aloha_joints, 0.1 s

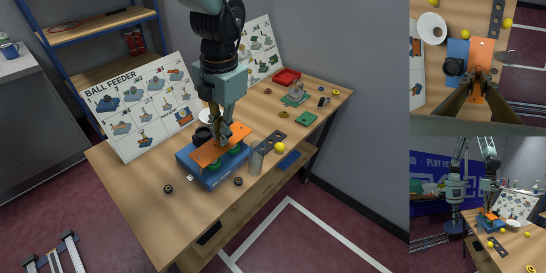R joints -5 51 96 0 33 5, 854 68 154, 0 0 -100, -1 -100 0, 13. Torso joints 255. Base. Camera 525 -275 626, 44 57 -70, 74 -67 -8
[-0.082, 0.883, 1.676, 0.001, 0.584, 0.091, 0.07, 0.255, 0.000, 0.000, 0.000]

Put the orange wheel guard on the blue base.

[-0.081, 0.892, 1.673, 0.001, 0.577, 0.090, 0.04, 0.255, 0.000, 0.000, 0.000]
